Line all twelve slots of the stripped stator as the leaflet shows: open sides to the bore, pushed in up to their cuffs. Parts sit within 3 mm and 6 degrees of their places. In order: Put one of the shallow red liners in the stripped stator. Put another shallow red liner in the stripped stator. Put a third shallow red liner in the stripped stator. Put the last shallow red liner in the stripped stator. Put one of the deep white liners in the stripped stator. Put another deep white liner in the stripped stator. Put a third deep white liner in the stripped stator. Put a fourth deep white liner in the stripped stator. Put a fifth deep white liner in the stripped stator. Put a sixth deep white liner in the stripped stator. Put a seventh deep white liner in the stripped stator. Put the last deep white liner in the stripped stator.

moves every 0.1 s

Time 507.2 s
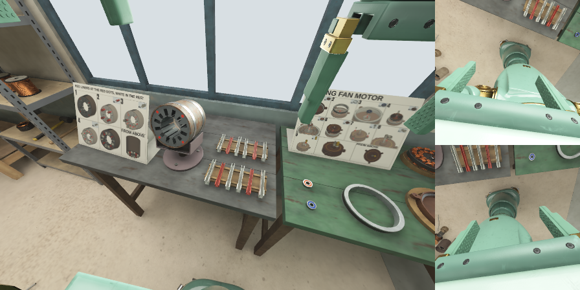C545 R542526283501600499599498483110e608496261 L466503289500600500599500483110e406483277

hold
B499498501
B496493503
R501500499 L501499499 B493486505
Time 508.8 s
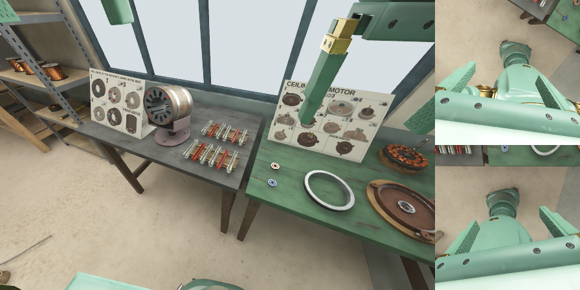C545 R542526283501600499599499483110e607496262 L466503289499600500599500483110e405483278

B490480508
B494487505
hold
hold
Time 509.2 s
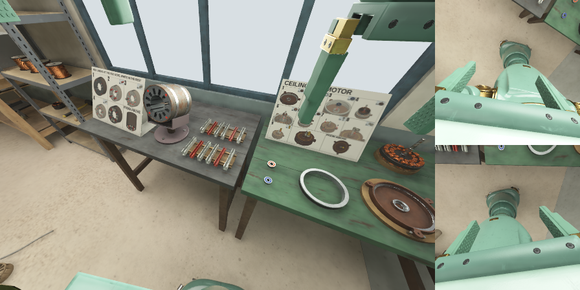C545 R542526283501600499599499483110e608496261 L466503289499600500599501483110e406483277

hold
R499499499 L499500499
hold
hold
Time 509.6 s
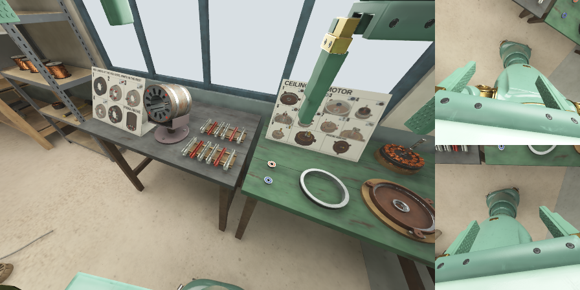C545 R542526283501600499599498483110e608495261 L466503289500600500599500483110e406483277

hold
hold
hold
L501500500
L503502501500500499500
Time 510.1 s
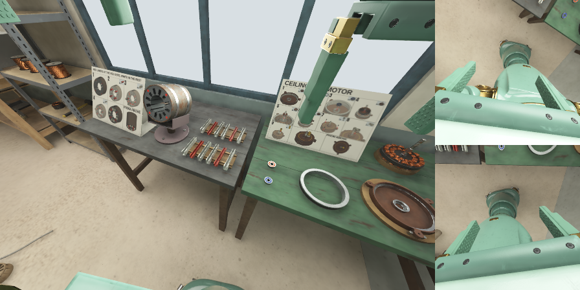C545 R542526283501600499599498483110e608495261 L467503289500600500599500483110e406483277

L505504502500500498500
L507506503499499497500e499504505
L510507503498499495500e499505506
L513509503498499494500e499507509
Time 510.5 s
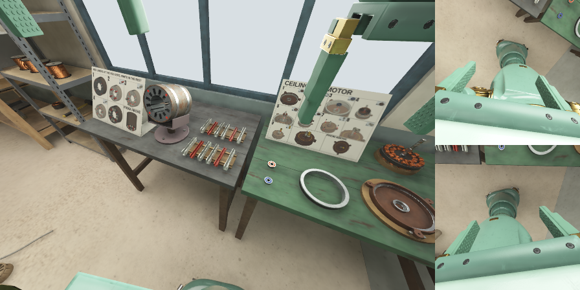C545 R542526283501600499599498483110e608496261 L470506291504600498599496484110e406485279

L515510503498498493500e500510511
L519511503496497491500e500512512
L523511501494496488500e499513513
L526510498492495486500e499514514
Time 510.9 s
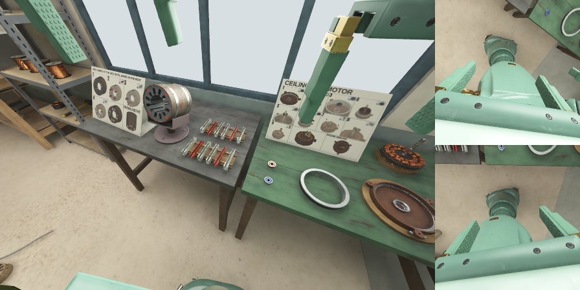C545 R542526283501600499599498483110e608495261 L478510292517598493598483488110e406489284

L530509495490493485500e499517515
L533506492487491483500e499519516
L536502489483489482500e499521516
L536497486478488481500e498522516
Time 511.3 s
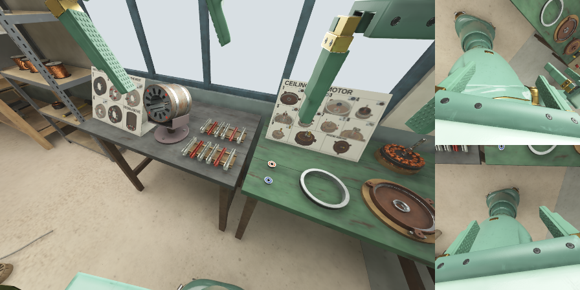C545 R542526283501600499599498483110e608495261 L491513288540589479591460506110e406496291

L536492483473486480500
L535484483469485480500
L533476484463483481500
L529469488458483482500
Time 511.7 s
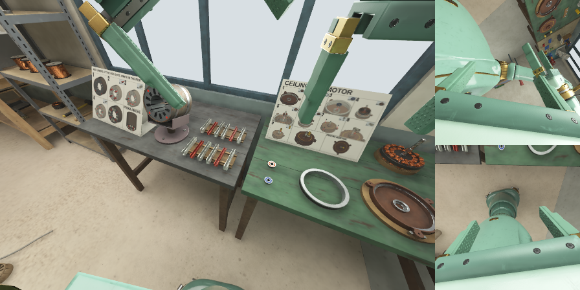C545 R542526283501600499599498483110e608495261 L507507281568560458573449546110e406507297

L524463493453483484500
L519457501447484485500
L512456511444485487500e496534510
L506456522439487488500e496538509
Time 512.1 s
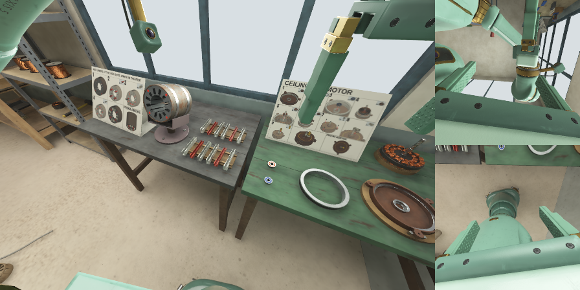C545 R542526283501600499599498483110e608495261 L515489282587509451549488586110e404519302

L500460533437490489500e496536506
L495467544436492490500e496535504
L490477553434493490500e496535502
L487490561433495490500e496536500
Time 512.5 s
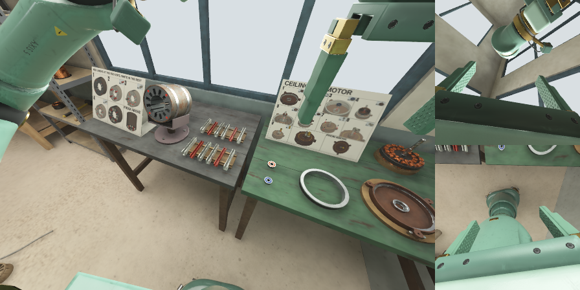C545 R542526283501600499599498483110e608496261 L514475300590461479542560568110e402533303

L484503566434496490500e496535499
L481518569434496489500e496535497
L480535569437495489500e496536496
L478549567440493488500e497535493
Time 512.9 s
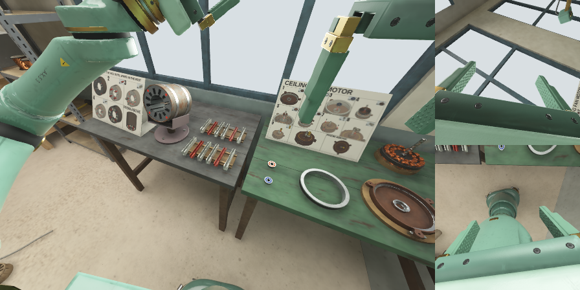C545 R542526283501600499599498483110e608495261 L507480326584451522550587505110e400547302

L478566564443490489500e498537491
L476580558446487490500e498537489
L474594551448486492500e499539487
L474599540453485495500e499537485
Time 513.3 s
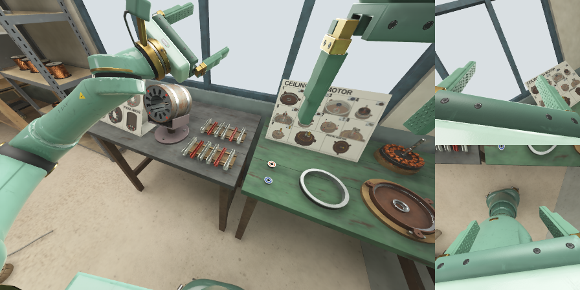C545 R542526283501600499599499483110e608496261 L496515354570481569567553447110e399562297

L473601529458484498500e500535484
L473598517463484501500e500532483
L474592507467485502500e500528482
L474585499470486502500e499524482
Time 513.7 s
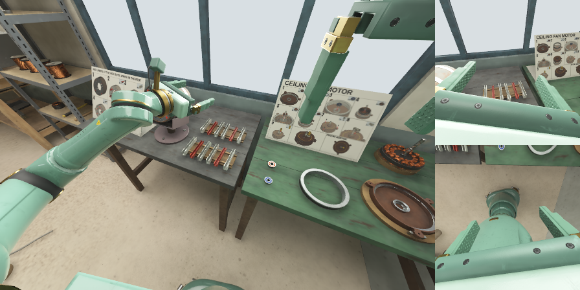C545 R542526283501600499599499483110e608495261 L485557363553523582579520443110e398576289

L475577493473488503500e499522483
L477568489476489504500e500519484
L480558486479490504500e500516485
L483548485483491503500e500513487
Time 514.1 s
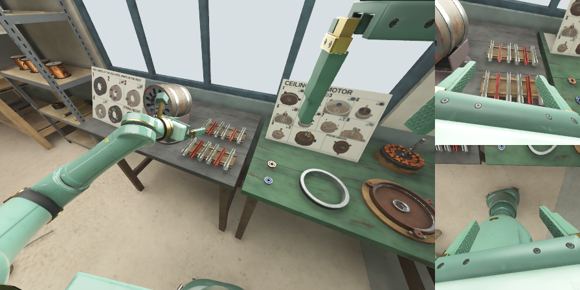C545 R542526283501600499599498483110e608496261 L475586358538553576588505452110e398584282

L485539486486493503500e499511489
L488529489490495503500e499507492
L491521491492496502500e500505494
L494513494e500503496
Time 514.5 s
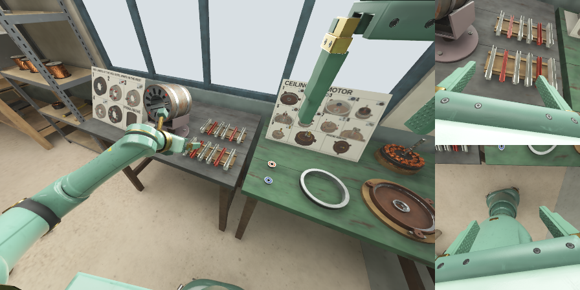C545 R542526283501600499599498483110e608495261 L470599353530566569591501459110e397588278

L498504497498499501500
hold
hold
hold
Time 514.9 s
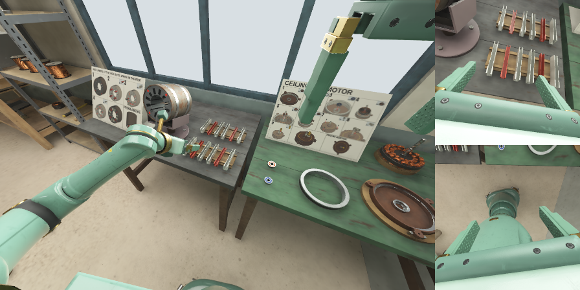C545 R542526283501600499599498483110e608495261 L469600353529567568592501460110e397588278

hold
hold
L501506503500500500460
L502513506500500500460
L503520508500500500460
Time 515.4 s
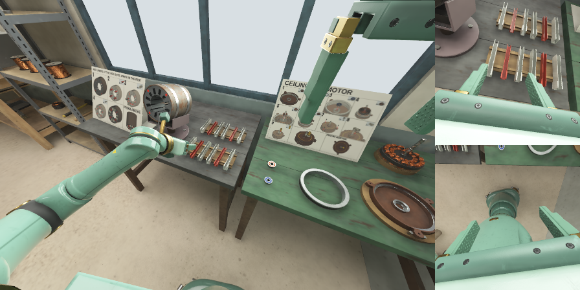C545 R542526283501600499599498483110e608495261 L470604354529567568592501460056e398589278

L505525509500501500460
L505529508
L504530507
L503530505
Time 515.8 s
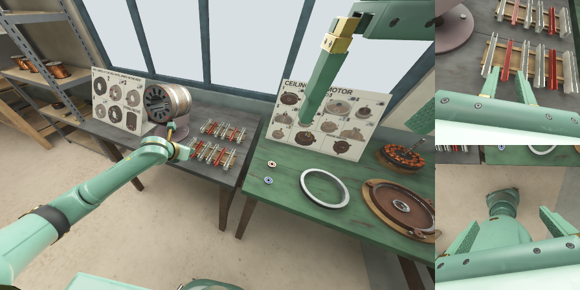C545 R542526283501600499599498483110e608495261 L472617358530568568591501459030e401593276

L502529503
L501526502
L501523501
L500515500
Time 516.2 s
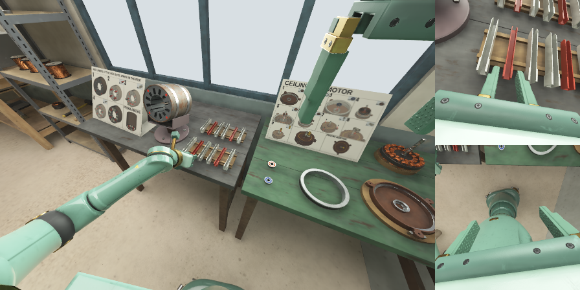C545 R542526283501600499599498483110e608495261 L472627359530567568591501459030e404596273

L500509499
hold
hold
hold
L500500500501500500470
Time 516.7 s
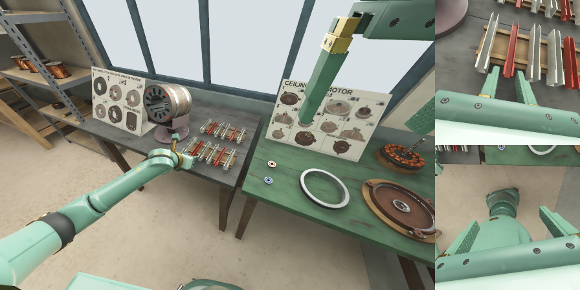C545 R542526283501600499599498483110e608495261 L472629359530567568591501459030e404597273

hold
hold
hold
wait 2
L497489495500500501500
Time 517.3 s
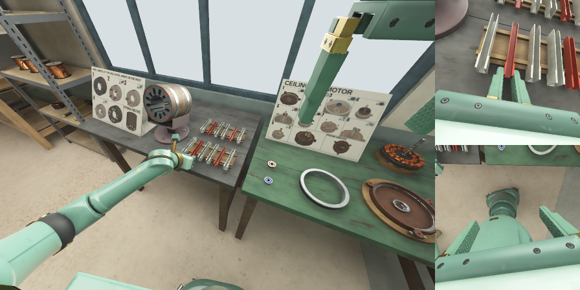C545 R542526283501600499599498483110e608495261 L472629359530567568591501459016e404597272

L492478490500500503500
L482469484501500507500
L473464480502500512500
L465462480501500515500
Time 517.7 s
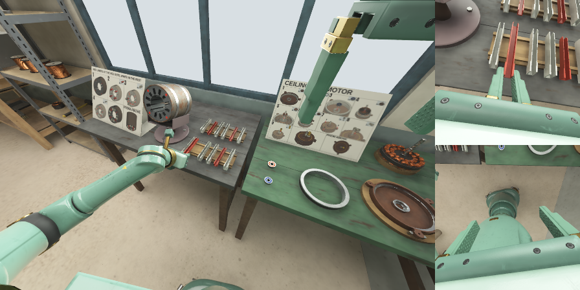C545 R542526283501600499599498483110e608495261 L465617353523568569591511459016e397592271

L460463483499500516500
L457467486498501516500
L454468489498501515500
L452468494498501515500
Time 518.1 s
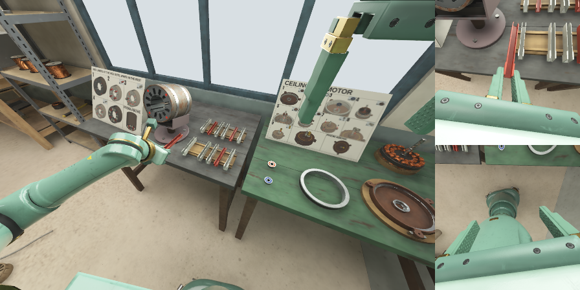C545 R542526283501600499599499483110e608496261 L448603347508572568585530458016e385580271

L452468498498502516500
L452469504498502516500
L451469509498503516500
L454472516498503516500
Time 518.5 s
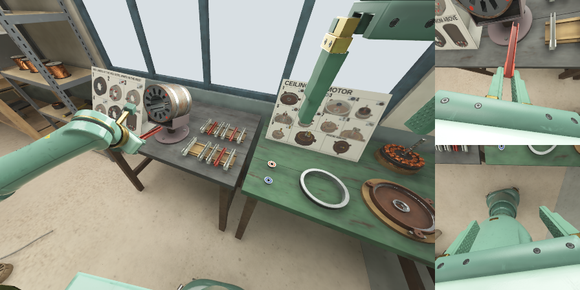C545 R542526283501600499599498483110e608495261 L430591348496574567577545454016e376564269

L456474523499503517500
L464479532500504517500
L471485539501504516500
L483493541502503511500
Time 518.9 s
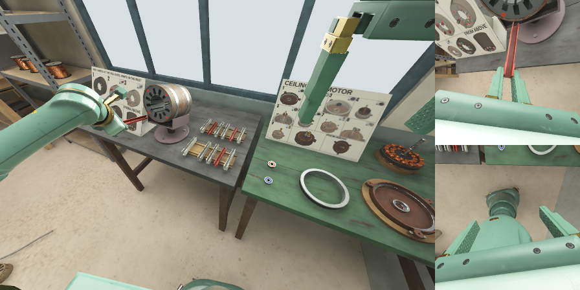C545 R542526283501600499599498483110e608495261 L412580361481572566559563449016e377562273

L495501537502502506500
L502504526
L504503516
L504502507
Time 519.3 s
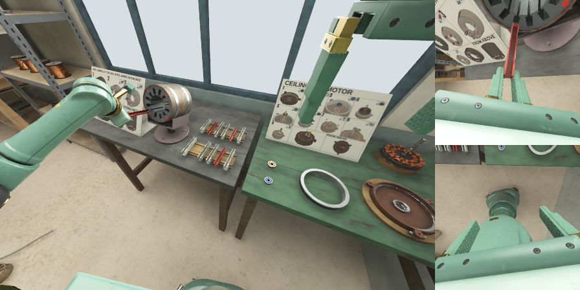C545 R542526283501600499599498483110e608495261 L411581373478570568554566449016e384566280

hold
hold
L500499499
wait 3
L500499499
hold
hold
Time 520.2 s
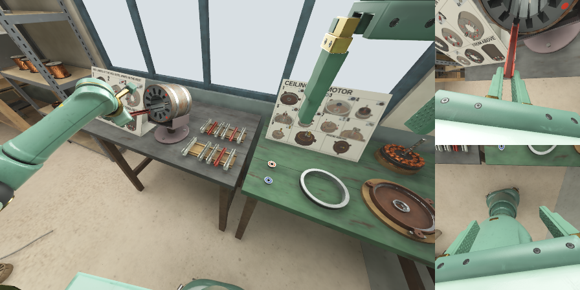C545 R542526283501600499599498483110e608495261 L412581373478570568554567449016e384567281

hold
L501500502500500501500
L502501504
L502501505
L502501505
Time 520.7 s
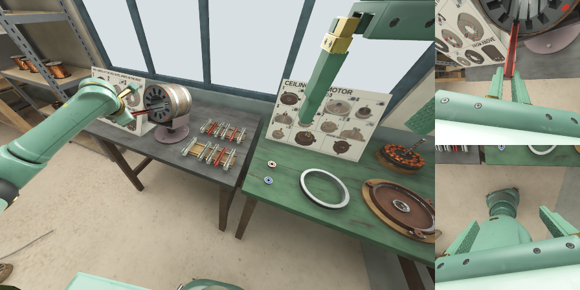C545 R542526283501600499599498483110e608495261 L412582375477570568554567449016e385567282

L502502504
L502501503
hold
hold
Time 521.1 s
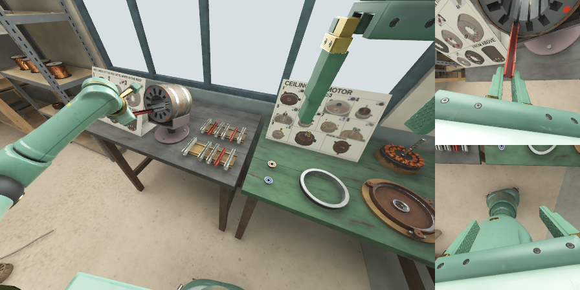C545 R542526283501600499599498483110e608495261 L413582376477570568554567449016e386568283

L501502502
hold
hold
L500500499
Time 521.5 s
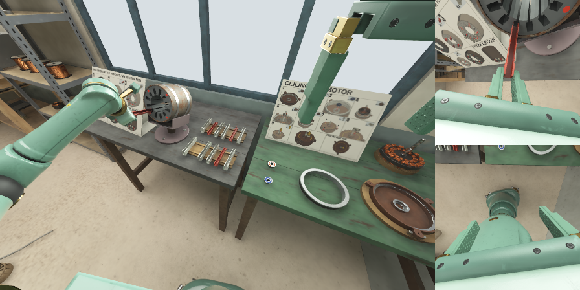C545 R542526283501600499599498483110e608496261 L413582376477570568554567449016e386568283

L499499496
L497497493
L497496491
hold
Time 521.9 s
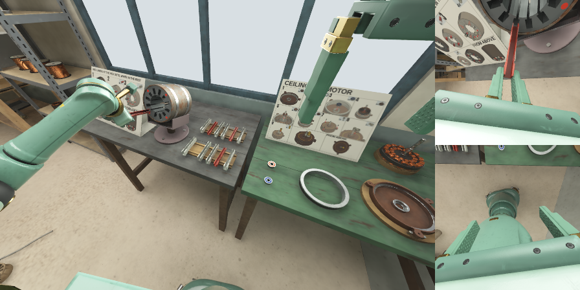C545 R542526283501600499599498483110e608495261 L412581373478570568554567449016e384567281

L499499499
L500500501
hold
hold
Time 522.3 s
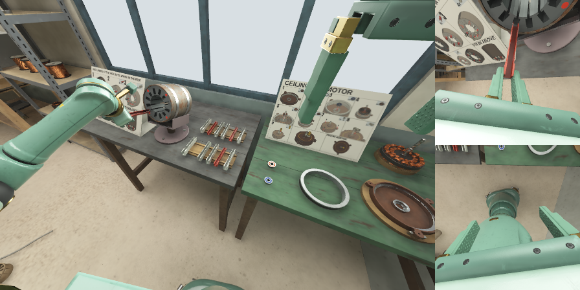C545 R542526283501600499599498483110e608495261 L412581373477570568554567449016e384567281

L501501502
L502502504499500500500
L502502505
L502501505
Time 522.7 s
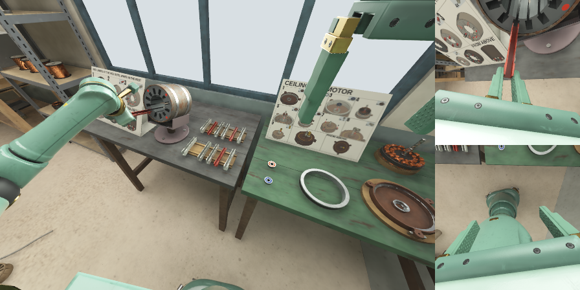C545 R542526283501600499599498483110e608495261 L412582375477571567554566448016e385567282

L502501504
L502501503
hold
hold
hold
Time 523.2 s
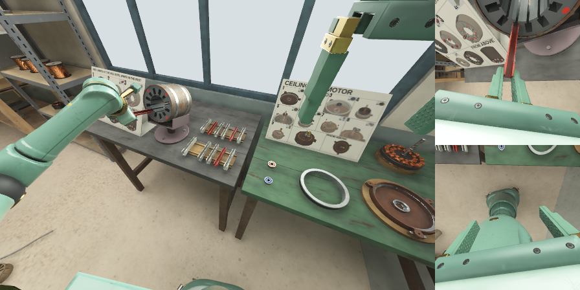C545 R542526283501600499599498483110e608495261 L413582376477570567554567448016e387568283

L502502504
L505504511
L509507518
L510509523
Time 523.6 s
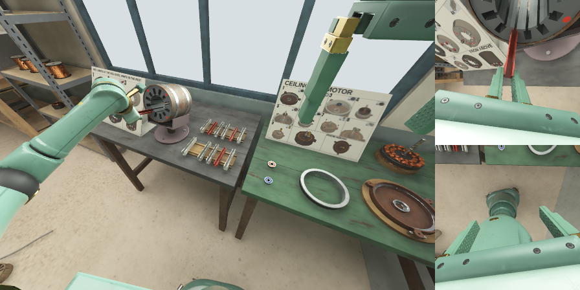C545 R542526283502600499599498483110e608495261 L415584381478571567554566448016e390569286

L511510525
L512510525
L510508522
L509507519
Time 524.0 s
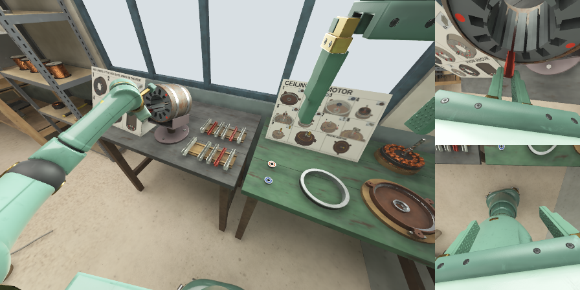C545 R542526283502600499599498483110e608495261 L420589392477571567554566448016e399571293

L507505514501501500500
L505503509
L502502505
hold
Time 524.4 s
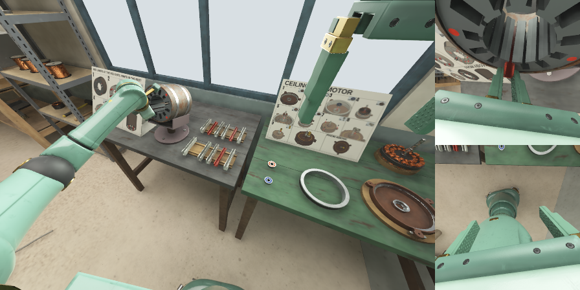C545 R542526283501600499599498483110e608495261 L421590396478570568553567448016e403571296

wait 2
L501500500500500500500
L500500500500500500514
L501500500500500500513
hold
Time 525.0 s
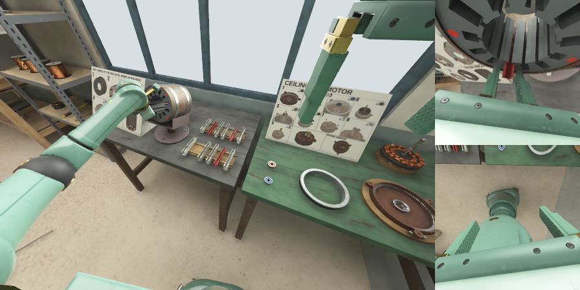C545 R542526283501600499599498483110e608495261 L421591396477570567553567448029e403571296

L500499499
L499498498
L497497493
L495495485
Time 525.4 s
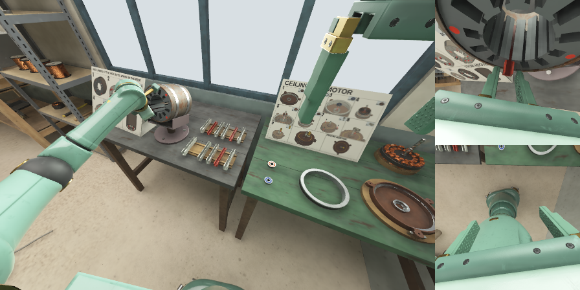C545 R542526283501600499599498483110e608495261 L421590394478570567554567448029e402571295

L494492470499499498500
L497492457498498495500
L507497452498497490500
L519504453498495486500
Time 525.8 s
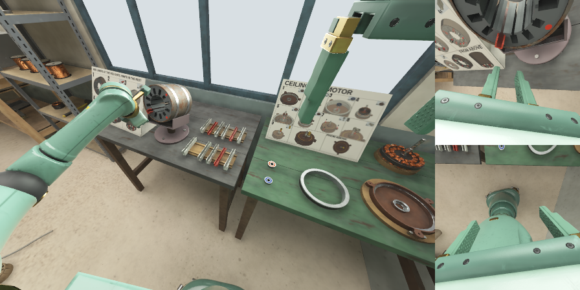C545 R542526283501600499599498483110e608496261 L421588379481573566559562449029e393572287

L530511458499495483500
L537514463500496483500
L542517468500497483500
L545518473500497483500
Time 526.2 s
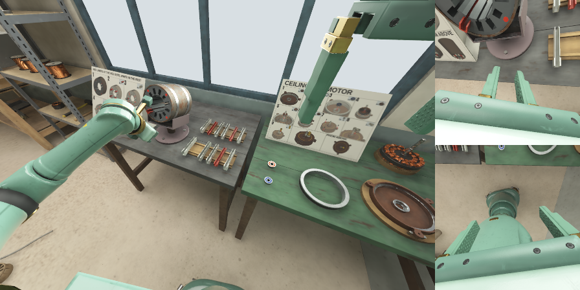C545 R542526283501600499599498483110e608495261 L437595362497575566577544453029e390577280

L548519477500497483500
L550519480501498484500
L552519482501499485500
L552519484501499485500
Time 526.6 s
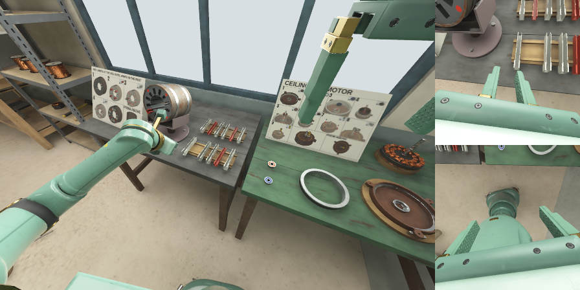C545 R542526283501600499599498483110e608495261 L456602354510574566586528456029e396587278

L553519486501499485500
L554519487501499484500
L553519488500500485500
L552519488500500487500
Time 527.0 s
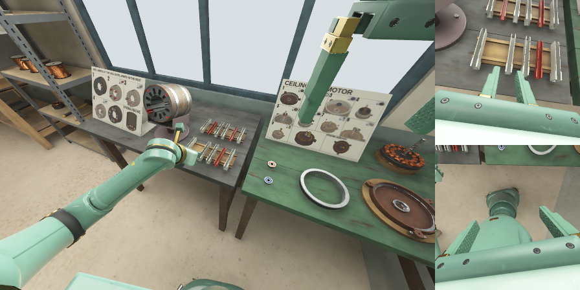C545 R542526283502600499599498483110e608495261 L481612348527569567590506458029e408598276

L549519488501500491500
L544517489501501495500
L533513491e523509499
L520507493e514504500
